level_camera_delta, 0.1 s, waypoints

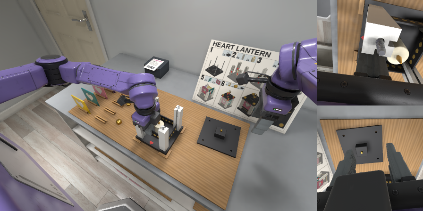R 284 389 284, 0 100 0, -38 0 -92, 55. L -60 485 331, 0 100 0, 54 0 84, 3. Base. Camera 580, -4 73 69, 100 5 0

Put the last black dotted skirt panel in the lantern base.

R500500500500499500500 L500534500500501500497 B500500500
